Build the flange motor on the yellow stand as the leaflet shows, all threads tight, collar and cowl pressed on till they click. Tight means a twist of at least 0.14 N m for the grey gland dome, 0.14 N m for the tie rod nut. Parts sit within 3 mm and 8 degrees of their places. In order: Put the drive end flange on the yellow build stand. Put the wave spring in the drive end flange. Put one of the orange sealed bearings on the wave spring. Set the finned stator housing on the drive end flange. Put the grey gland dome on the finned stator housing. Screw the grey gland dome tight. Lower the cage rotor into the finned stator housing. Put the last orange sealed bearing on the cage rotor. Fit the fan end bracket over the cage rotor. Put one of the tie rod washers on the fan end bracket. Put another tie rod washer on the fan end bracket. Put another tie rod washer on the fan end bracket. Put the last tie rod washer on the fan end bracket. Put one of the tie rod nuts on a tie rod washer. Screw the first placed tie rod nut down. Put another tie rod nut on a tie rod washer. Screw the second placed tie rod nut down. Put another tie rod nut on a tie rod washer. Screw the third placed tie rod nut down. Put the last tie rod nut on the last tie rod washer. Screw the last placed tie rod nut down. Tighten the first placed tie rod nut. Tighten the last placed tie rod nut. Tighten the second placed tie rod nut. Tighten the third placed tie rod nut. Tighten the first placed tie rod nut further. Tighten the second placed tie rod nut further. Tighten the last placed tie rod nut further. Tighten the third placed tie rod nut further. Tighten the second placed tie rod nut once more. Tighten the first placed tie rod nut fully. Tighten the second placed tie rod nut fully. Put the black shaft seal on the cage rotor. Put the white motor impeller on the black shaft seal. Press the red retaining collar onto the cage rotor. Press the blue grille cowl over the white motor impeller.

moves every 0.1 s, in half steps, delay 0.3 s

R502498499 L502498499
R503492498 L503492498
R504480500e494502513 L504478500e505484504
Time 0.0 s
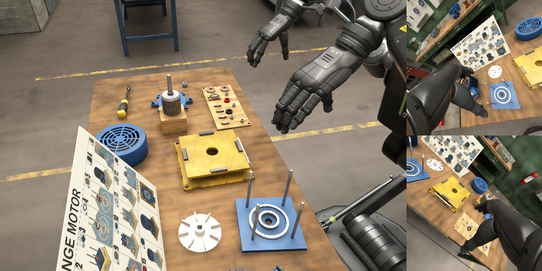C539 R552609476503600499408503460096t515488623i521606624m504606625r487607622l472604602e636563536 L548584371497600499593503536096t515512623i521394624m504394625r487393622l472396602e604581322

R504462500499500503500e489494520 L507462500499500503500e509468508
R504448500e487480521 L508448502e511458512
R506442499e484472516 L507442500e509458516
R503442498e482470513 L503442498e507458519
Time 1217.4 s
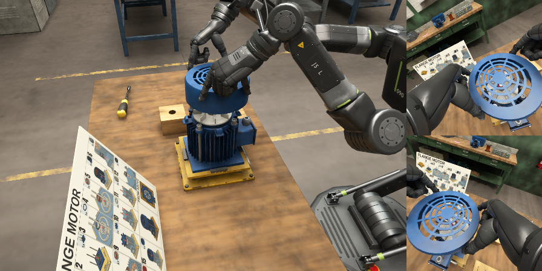C539 R502601444515589457405501470071t512488622i515603624m506544574r490540566l479539560e581598502 L512596411490597522596503527073t507513622i511395623m506456566r490458558l479459553e592602376

Li503508503m500501500
Rt508506501 Lt511489504m500499498r500500499l500500499
Lr500500498
Rt508506502 Lm500499498l500500498
Rt509505501 Lm500500498r500499498
Lt511488504i503508503m500500498l500499499
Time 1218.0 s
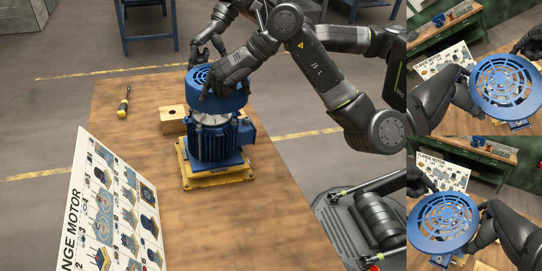C539 R502601444515589457405502470070t512488622i515603624m506544574r490540566l479539560e581598502 L512596411490597522596503528072t507513622i511396624m506456566r490458559l478459553e592602376

Rm500499500 Lm500500498r500499498l500499499
Lt511489504
Ri505487504 Lt511491503i503505502
Rm500500501 Lt511493503i503503501m500500501r500500501l501500501
Lt510495502i503502501m500500502r500501502l501501502
Lt509495502i504502501m500501504r500501503l501501503
Lt509495503i504501501m500501504r500501503l500501503
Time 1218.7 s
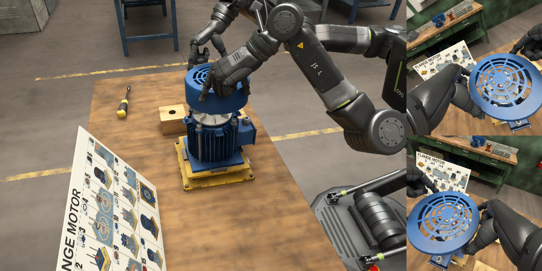C539 R502601444515589457405502470070t512488622i515603624m506543574r490540566l479539560e581598502 L512596411490597522596503528072t507513622i511396624m506455563r490457556l478458551e592602376

Ri505487503 Lt508496503i504500501m500501504r500501503l500501503
Lm500500503r500501503
Lm500500503r500501503l501501502
Rm500500499 Lt511490504i504505502
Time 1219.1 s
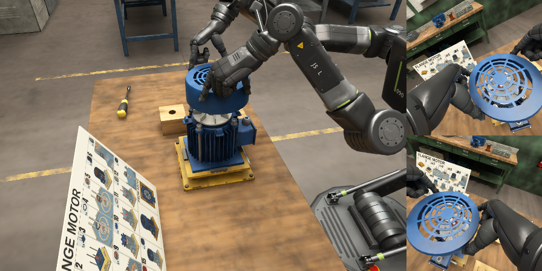C539 R502601444515589457405502470071t512487621i515603625m506543575r490540566l479539560e581598502 L512596411490597522596504528074t507514621i511396623m506457568r490458560l479460555e592602376

Lt511488505i503508503m500500499r500500499l501500500
Ll500499498
Lt511489505m500500497r500500497
Lt512491504i503506502m500500497r500499497l500500498
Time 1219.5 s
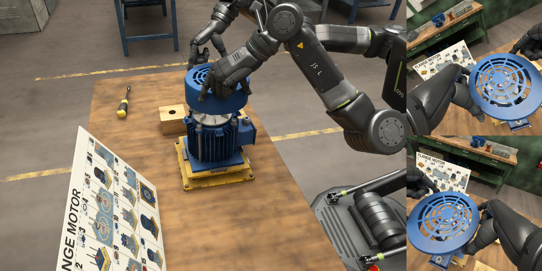C539 R502601444515589457405501470070t512488622i515603624m506543574r490540566l479539560e581598502 L512596411490597522596503528075t506515620i511394623m506457571r490459563l479461557e592602376

Lt511493504i503505502l500500499
Lt510494503i503503502m500499500r500499500
Lt509495502i503502501m500500501r500500501l500500501
Rt509505502 Lt510496502m500500502r500501502
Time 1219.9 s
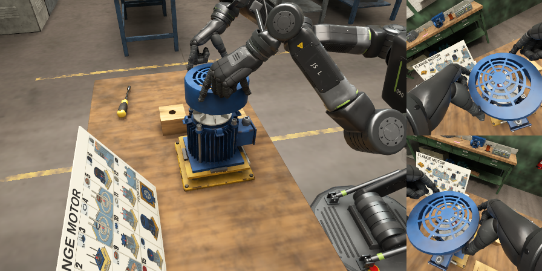C539 R502601444515589457405501470070t512488622i515603624m506543574r490540566l479539560e581598502 L512596411490597522596503528073t507513622i511395623m506457567r490459559l479460554e592602376

Lt511491504i504506502m500500502r500501502l500500502
Lt510487506i503507503m500500501r499500500l501500500
Lt511486506m500500498r499499498l500499498
Lt511487505i503505502m500500497
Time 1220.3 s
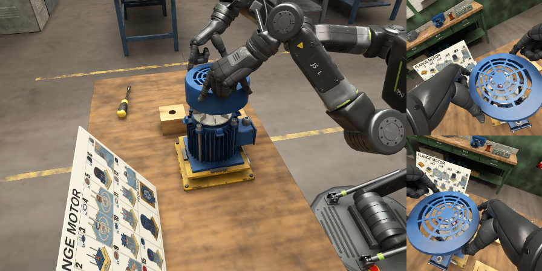C539 R502601444515589457405501470071t512487621i515603624m506543574r490540566l479539560e581598502 L512596411490597522596503528077t507517620i511394623m506456568r491459561l478460555e592602376

Rt509507502 Lt512490504r500499498
Lt511490504i503507503
Lt511489504i503508503
Rt509506501 Lt511490504i503505502m500499499r500500499l501500499
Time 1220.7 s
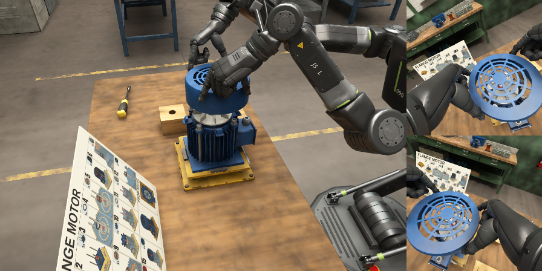C539 R502601444515589457405502470071t512487622i515602625m506543574r490540566l479539560e581598502 L512596411490597522596504528073t507514622i511395623m506456566r490458559l478459554e592602376

hold
Lt512491504
Rt509506502 Lt511494503i502504502
Li503504502m500501501r500500501l500500501
Rt509506502 Lt510495503i503503502m500501502r500500502l500501502
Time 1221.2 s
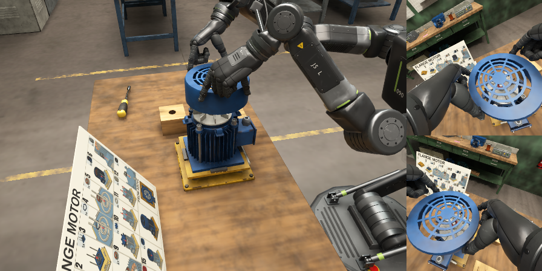C539 R502601444515589457405502470070t512488622i515603624m506543574r490540566l479539560e581598502 L512596411490597522596503528073t507512622i511395623m506455565r490458558l479459553e592602376

Lt511490504i503507503m500501503
Lt511484505i503513504m500500501
Rt509506502 Lt511482506i503513504m500499499r500500499l500499499
Lt512487505i503508503m500500497r500500498
Lt512490505i503505502m500500498
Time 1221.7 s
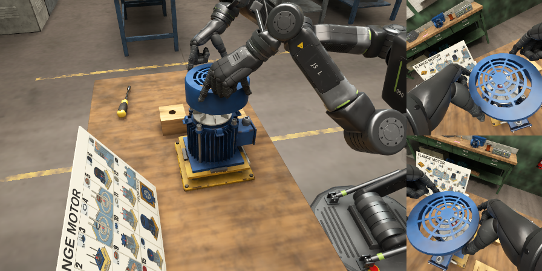C539 R502601444515589457405502470071t512488622i515603624m506543574r490540566l479539560e581598502 L512596411490597522596503528074t507515621i511395623m506456568r490458560l478460554e592602376

hold
Lt512490504i503508503l501500499
Lt512487505m500499499r500499499
Lt512486505i503509503m500499498r500499498l500500498
